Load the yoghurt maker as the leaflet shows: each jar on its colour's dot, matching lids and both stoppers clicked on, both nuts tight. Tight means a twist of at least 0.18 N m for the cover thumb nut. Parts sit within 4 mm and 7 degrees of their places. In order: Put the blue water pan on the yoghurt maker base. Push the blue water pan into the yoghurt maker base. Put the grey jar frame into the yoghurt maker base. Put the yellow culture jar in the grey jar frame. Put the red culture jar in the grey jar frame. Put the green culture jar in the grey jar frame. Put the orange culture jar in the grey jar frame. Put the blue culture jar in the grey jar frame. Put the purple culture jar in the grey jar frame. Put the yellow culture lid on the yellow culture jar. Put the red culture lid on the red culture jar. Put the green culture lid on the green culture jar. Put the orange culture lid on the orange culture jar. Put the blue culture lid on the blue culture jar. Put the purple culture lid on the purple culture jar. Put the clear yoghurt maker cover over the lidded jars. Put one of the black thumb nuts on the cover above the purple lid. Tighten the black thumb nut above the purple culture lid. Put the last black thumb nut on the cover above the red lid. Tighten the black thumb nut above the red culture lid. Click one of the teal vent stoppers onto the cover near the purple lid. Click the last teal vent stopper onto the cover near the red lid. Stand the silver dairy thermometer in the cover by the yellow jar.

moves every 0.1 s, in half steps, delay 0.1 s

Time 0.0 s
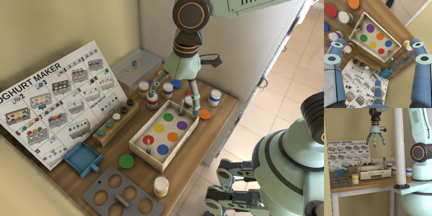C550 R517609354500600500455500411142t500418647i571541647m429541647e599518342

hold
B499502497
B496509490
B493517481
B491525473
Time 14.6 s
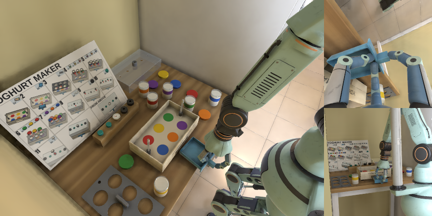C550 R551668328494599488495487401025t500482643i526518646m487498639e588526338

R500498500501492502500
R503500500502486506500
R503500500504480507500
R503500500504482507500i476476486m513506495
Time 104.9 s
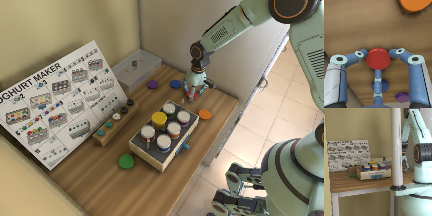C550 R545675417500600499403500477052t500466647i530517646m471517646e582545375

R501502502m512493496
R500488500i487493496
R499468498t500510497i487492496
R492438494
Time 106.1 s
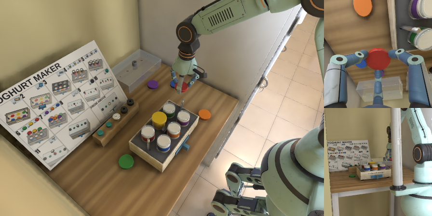C550 R527646401500600501402500479050t500467646i529517646m471517646e585533359

R434484417498504501500
R439486416
R439484413497502500500
R442484410498502501500
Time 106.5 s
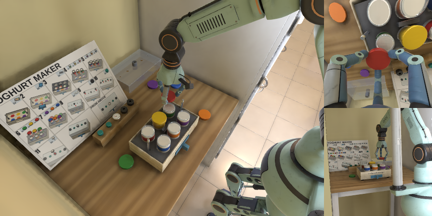C550 R511641380500600500402500482050t500467646i529517646m471517646e581534352

R449484409498504501500
R452484407
R455486407
R462502415498502501500
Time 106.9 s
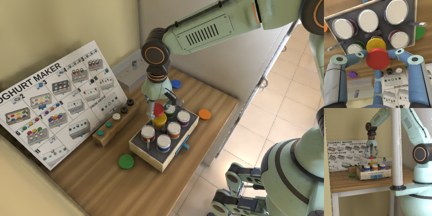C550 R500638360500600500401500484050t500467646i529517646m471517646e576535345

R470520428
R482530457m511492496
R494532484
R499520496
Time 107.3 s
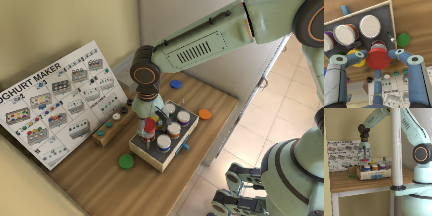C550 R494642347500600500401500485050t500467646i529517646m471516646e571538339

hold
hold
hold
R500508500
R500518500
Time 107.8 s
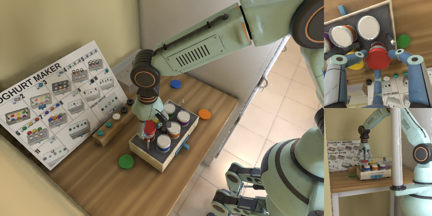C550 R494644347500600499401500485050t500467646i529517646m471516646e570538339

R500520500
R500518500
R500516500
R500514500
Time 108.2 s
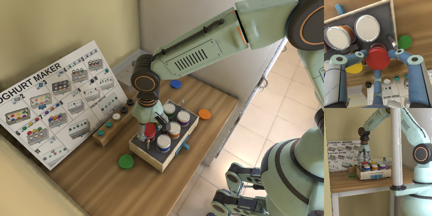C550 R494648347500600499401500485050t500467646i529517646m471516646e569540340

R500512500
R500512500
R500512500
hold
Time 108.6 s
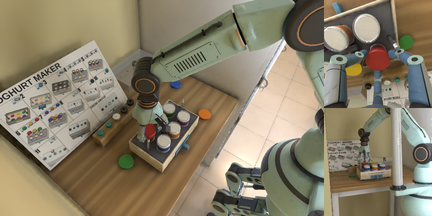C550 R494649347499600499401499485050t500467646i529517646m471516646e568540340

hold
R502508499t500505499i494496498m506496498
R502504499t500500501i499500500m501500500
R500502500t500498500i502501500m498501500
R500496500t500496500i503502500m497502500
R500484500t500496499i504502500m496502500
R497470497
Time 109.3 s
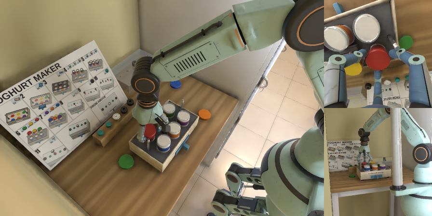C550 R494648347500600499401500485057t500464646i531518646m468518646e568540340

R488452489500506500500t500498500i503501500
R475444477500512500500t500496501i504502501m497503501
R454456458500518500500t500496501m497503501
R436480444502522499500
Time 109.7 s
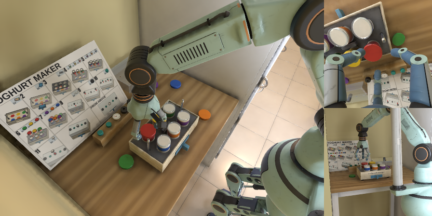C550 R490638343499600499400499491065t500459646i535520647m465520646e570538338

R435514442502524499500
R444548450500526500500t500499500
R460574466498526501500m499500500
R473590478498526501500
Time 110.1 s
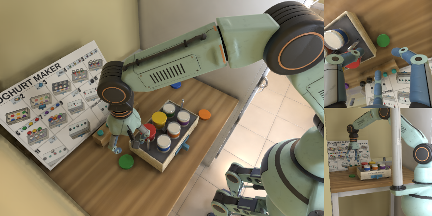C550 R477644332501600500400501510069t500457647i537521647m463521647e560548333

R485596489500524503500
R493592495500520503500
R497568497500514500500
R499544498500508500500
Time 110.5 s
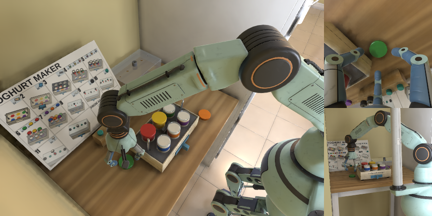C550 R475664329501600500403501526069t500457647i537521647m463521647e552559331

R500520500
R503506500
hold
hold
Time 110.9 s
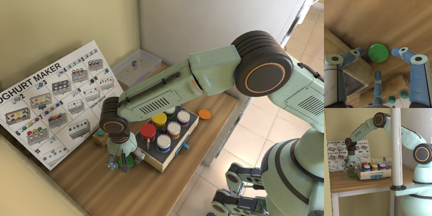C550 R475667329500600500404500528069t500457647i537521647m463521647e550562331

R499516498
R497532497
R499538498
R500534500t500506500i494497500m505497500
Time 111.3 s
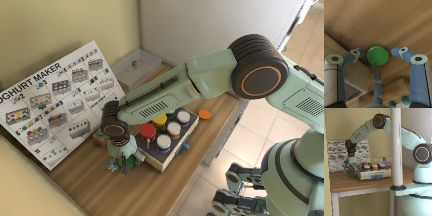C550 R474672329500600500404500528069t500457647i537521647m463521647e549563331

R500522500t500512500i489494500m510494500
Rt500512500i490494500m510494500
Rt500502499i496498499m503499499
Rt500504498i492495497m506496498
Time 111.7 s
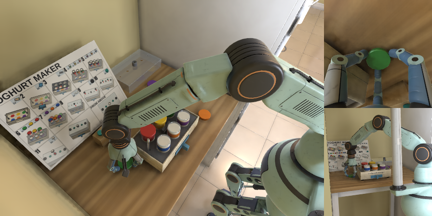C550 R474675329500600500404500528053t500467647i531518647m470517647e548566331

Rt500508497i486492495m511493496
Rt500510497m513492496
hold
R502490499
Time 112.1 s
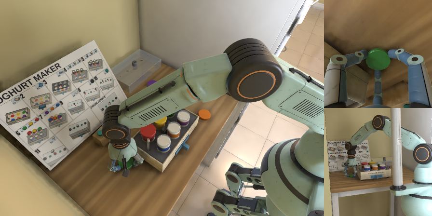C550 R474675329500600500404500528051t500467646i529516646m471517646e548566331

R502472499
R500450500
R501434502500502500500
R505416509500510500500
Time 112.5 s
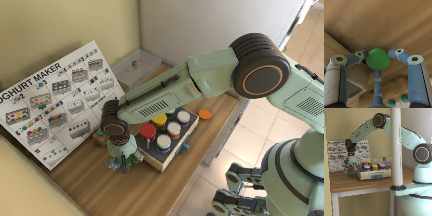C550 R474668329500600500404500528050t500467646i529516646m471517646e549563331

R508406519500520500500
R513410537500528500500
R520418554500532500500
R533434569500534500500
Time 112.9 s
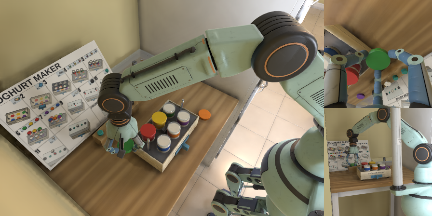C550 R476648335499600500410499544050t500467646i529516646m471517646e556553333

R543450579499536498500
R550468581499536498500m512492496
R557478583502536499500
R564486579502538499500
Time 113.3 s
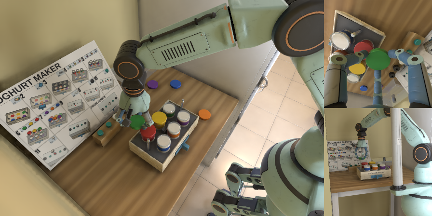C550 R486639352499600499425500566050t500467646i529516646m471516646e565543340

R571490574500538500500
R577492569500534500500
R581496562502532499500
R575510552500528497500
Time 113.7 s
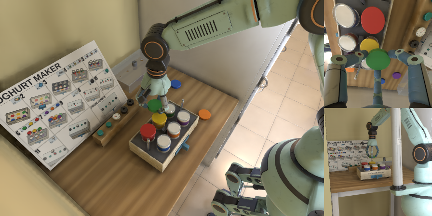C550 R502637368499600500446500584050t500467646i529516646m470516646e576535346

R562526539499522498500
R538534523500514500500
R515532508502508499500
R503520500502504499500
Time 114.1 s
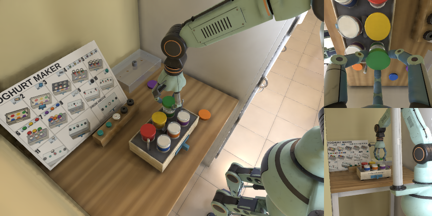C550 R514642375499600500459500591050t500467646i529516646m470516646e583531349

hold
hold
hold
R500506500502500496500
R500514500505500493500
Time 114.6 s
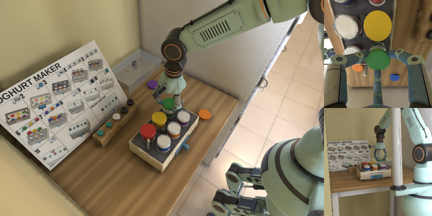C550 R514644375500600500460500592050t500467646i529516646m470516646e582532349

R499518498503500495500
R499518498502500496500
R500516500
R500514500
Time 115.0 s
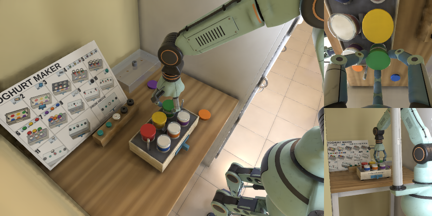C550 R514647374504600502460499592050t500467646i529516646m470516646e579534349

R500514500
R500512500
R500510500
R500508500m512492496
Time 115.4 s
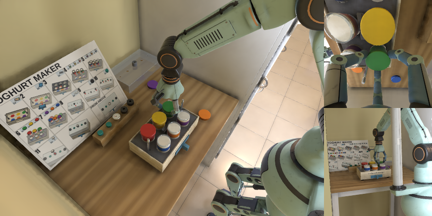C550 R514649375504600502460499592049t500468646i528516645m470516646e578535349

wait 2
R500506500t500504499i495497499m506496498
R500502500t500501500i499500500m501500500
R500500500t500498500i502501500m498501500
R500494500t500496500i503502500m497502500
R500482500t500496500i504502500m496502500
R503468500t500497500
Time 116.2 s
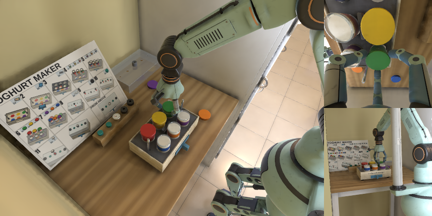C550 R514648375504600502460499592056t500464646i531518646m467517646e578535349

R517454504t500498500i503501500
R535444510500498500500t500498500i502501500m499501500
R565456518498498501500t500498501i502501501
R589478524498496501500t500496501i504502501m498503501
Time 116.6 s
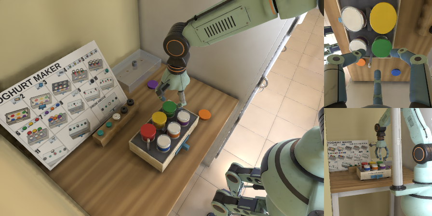C550 R519638376503600502459499591062t500461646i534519646m465519646e584530348

R600490528498496501500
R600500528498496501500t500497500m498502500
R597520528500496500500i501501500
R587544526499496498500
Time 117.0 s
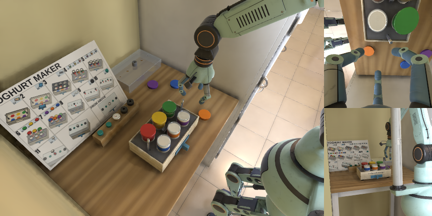C550 R541637382501600501456499590069t500457647i537521647m463521647e599522346

R568570521499496498500
R549588514498496501500
R528594508498496501500
R517590504500496500500
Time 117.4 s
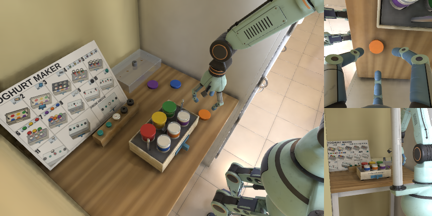C550 R555653386500600500453500589070t500457647i537521647m463522646e600523350

R507570502
R503544500
R500522500501500502500
hold
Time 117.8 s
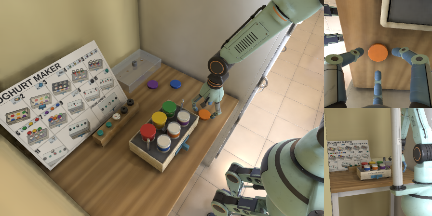C550 R556667386501600500452501588070t500457647i537521647m463522646e591529357

hold
hold
R500516500
R498532501
R498538501
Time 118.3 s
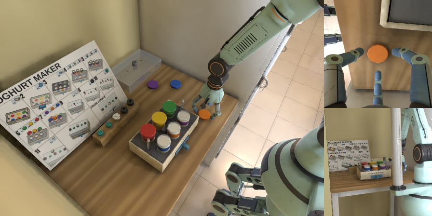C550 R556668386500600500452500588070t500457647i537521647m463522646e590530358

R498534501t500506500i495497500m505497500
R499522498t500512500i490494500m510494500
Rt500512500i490494500m510494500
R502506499t500502500i497498500m503499500
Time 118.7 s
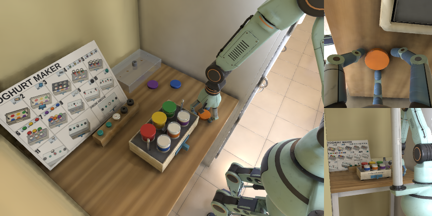C550 R556675386500600500452500588061t500462647i534519647m466519646e586534361

Rt500505498i493496498m506496498
Rt500509497i489494496m511493496
Rt500511497i487493496m513492496
R500502500
